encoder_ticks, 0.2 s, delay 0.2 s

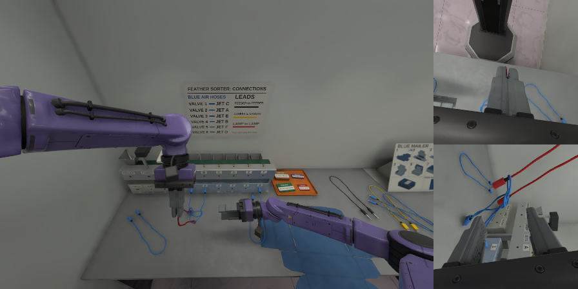R joints 61 54 84 103 2 -39 -19, 436 -26 190, 3 98 -19, -2 19 98, 55. L joints 160 11 31 110 28 -102 64, 333 104 408, -50 0 -86, -1 100 0, 3. Torso joints 837. Base. Head 0 38. Camera 137 0 786, 79 0 -62, 0 -100 0
2743,2662,3002,3223,2072,1601,1836,55,3868,2168,2398,3295,2366,892,2779,3,837,0,0,2048,2048,2481

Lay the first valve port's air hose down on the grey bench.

2716,2569,3007,3187,2076,1674,1798,51,3868,2167,2398,3296,2367,891,2780,0,837,0,0,2048,2047,2481
